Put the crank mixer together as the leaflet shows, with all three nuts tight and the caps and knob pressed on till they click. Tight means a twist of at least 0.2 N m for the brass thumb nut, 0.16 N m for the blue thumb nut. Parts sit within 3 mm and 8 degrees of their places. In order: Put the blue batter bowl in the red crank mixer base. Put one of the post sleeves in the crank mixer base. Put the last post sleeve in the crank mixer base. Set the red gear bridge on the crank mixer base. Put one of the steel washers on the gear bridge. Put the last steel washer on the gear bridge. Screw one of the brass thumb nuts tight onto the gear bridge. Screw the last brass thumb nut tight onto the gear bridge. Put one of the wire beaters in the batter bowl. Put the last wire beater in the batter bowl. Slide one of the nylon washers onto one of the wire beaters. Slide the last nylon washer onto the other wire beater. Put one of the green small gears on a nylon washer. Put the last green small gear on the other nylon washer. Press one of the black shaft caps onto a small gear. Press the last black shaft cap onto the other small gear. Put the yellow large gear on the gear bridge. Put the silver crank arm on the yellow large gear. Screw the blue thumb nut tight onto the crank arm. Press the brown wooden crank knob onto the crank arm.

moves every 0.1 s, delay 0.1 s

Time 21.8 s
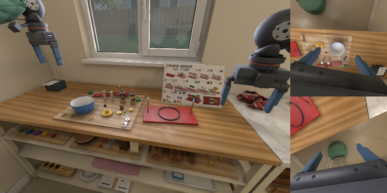C529 R580553329500600500592500462110e677520252 L390530389500600500408500538110e323506286

hold
hold
hold
hold
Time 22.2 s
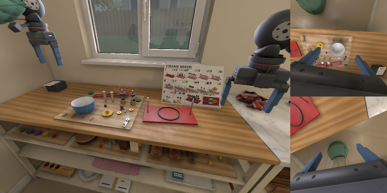C528 R580553330500600500592500462110e677520253 L390530389500600500408500538110e323506286

L501500497501503500460e503496503
L503504499501506500460e504493502
L504512501500510500460e504492503
L505520503500513500460e501501507
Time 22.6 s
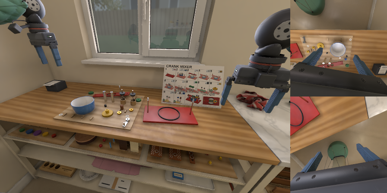C528 R580553330500600500592500462110e677520253 L391533390500600500411500545076e323504286

L505529504500516501460
L505534504501517501460
L505536504501518501466
L506536503502518501500
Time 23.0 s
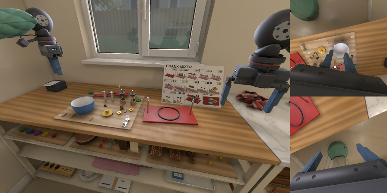C528 R579553330500600500592500462110e677520253 L393546392499600501424499565021e321512289

R501499498 L506538503502518502500
L506537503502518501500
L506539504501518501500
L506540504501518501500
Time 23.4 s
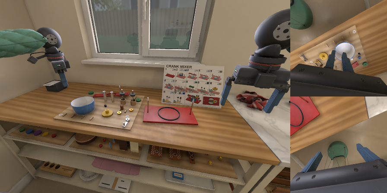C528 R580553330500600500592500462110e677520253 L395563394498600503443496582021e319521293

L506540504501518501500
L506539504502518501500
L506538504502518501500
L506536504502517501500
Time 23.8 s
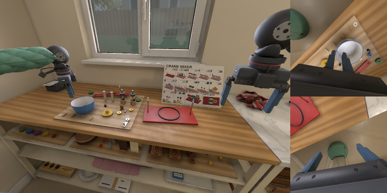C528 R580553330500600500592500462110e677520253 L397580396498600506466494594021e318526295

L505532503502515500500
L504525502502512500500
L503515501501509500500
L502509500501506500500
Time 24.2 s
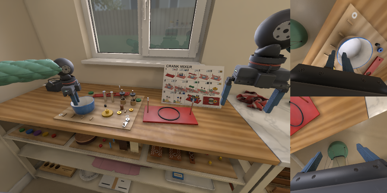C528 R580553330500600500592500462110e677520253 L399591398499600508484492598021e318529297

L501504500
hold
hold
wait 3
L501496497
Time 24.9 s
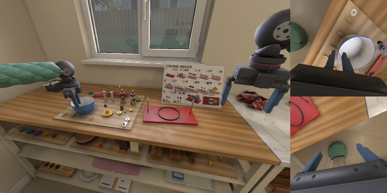C528 R580553330500600500592500462110e677520253 L399593398499600508486492599021e318529297

hold
hold
L500498498
hold
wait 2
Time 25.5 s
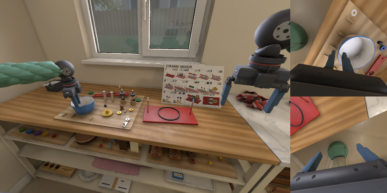C528 R580553330500600500592500462110e677520253 L399592398499600508486492599021e318529297

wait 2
L501507500
L501516502
L501522501
L500521500
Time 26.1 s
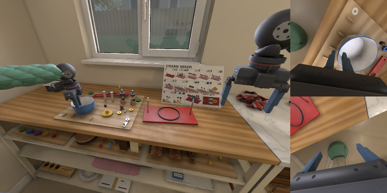C528 R580553330500600500592500462110e677520253 L399598399499600508486492599021e318531298

L500516499
L500510498
L501505498
hold
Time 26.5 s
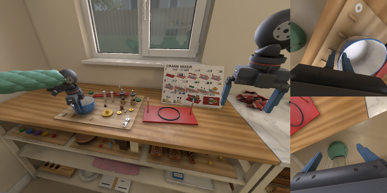C528 R580553330500600500592500462110e677520253 L399604398499600508486492599021e318531299

hold
hold
L500498499500501500479
hold
hold
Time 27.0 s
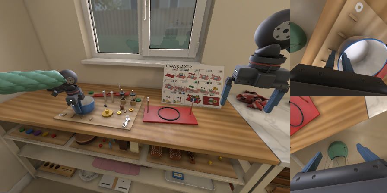C528 R580553330500600500592500462110e677520253 L399604399499600508487492599013e318531299

hold
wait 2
L500497498
L500491498
L501485499
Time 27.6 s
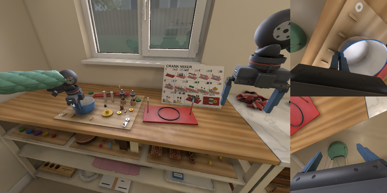C528 R580553330500600500592500462110e677520253 L399604398499600508487492599005e318531298

L501482499
L501483499
L500488499
hold
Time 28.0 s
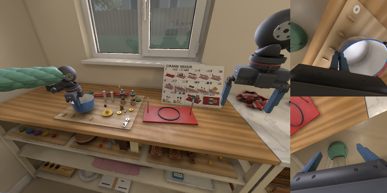C528 R580553330500600500592500462110e677520253 L399598398499600508487492599005e318530298

hold
hold
L510496498
L522495497
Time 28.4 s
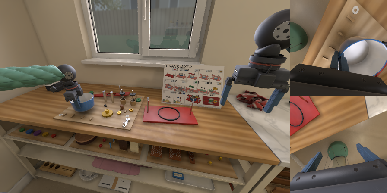C528 R580553330500600500592500462110e677520253 L401597398499600508487492599005e318531299

L534492496
L541490496
L541489495
L539488495e518583546
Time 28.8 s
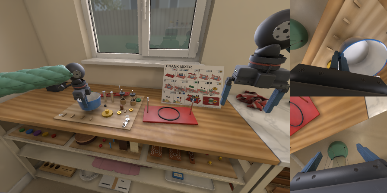C528 R580553330500600500592500462110e677520253 L416594397499600508487492599005e320551311

L539486495e527580549
L543484495e535576553
L547483495e545565557
L546483495e547550554
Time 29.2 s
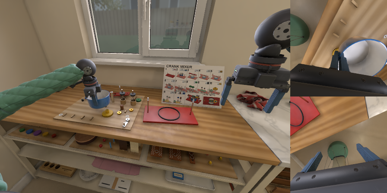C529 R580553330500600500592500462110e677520253 L433589395499600508487492599005e333579330

L542483496e540525545
L537485496e528502534
L537484495e526490532
L538484495e526487531
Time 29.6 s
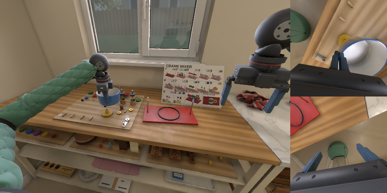C529 R579553329500600500592500462110e677520253 L448583393499600508487492599005e345583345

L542483495e531485534
L547482495e535483536
L551481495e540483538
L555480494e545482539
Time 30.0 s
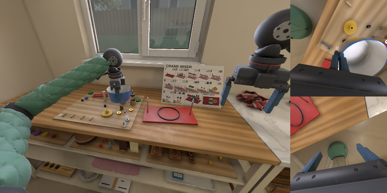C529 R579553329500600500592500462110e677520253 L468577392499600508487492599005e358576359

L556481494e545477536
L556482494e544467532
Re500502503 L557484493e542460529
Re500503503 L558487493e542457525
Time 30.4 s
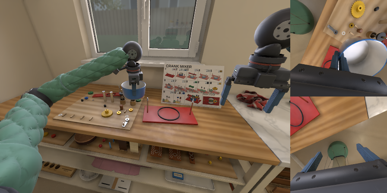C529 R579553329500600500592500462110e676520253 L491570389499600508487492599005e376562372

L558490494e544456522
L559495494e546454519
L557501494e546460516
L555510494e549482517
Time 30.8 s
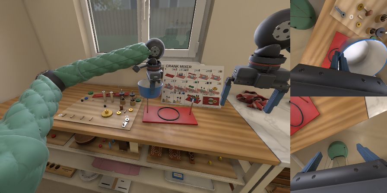C529 R579553329500600500592500462110e676520253 L514569387498600508487492599005e393544379

L553519495e551501518
L545532496e544513515
L536539497
L524541497
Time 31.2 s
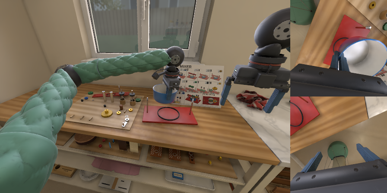C529 R579553329500600500592500462110e675519253 L533580385499600508487492599005e409545385

L516537497
L508530498
L504520499
L501510499
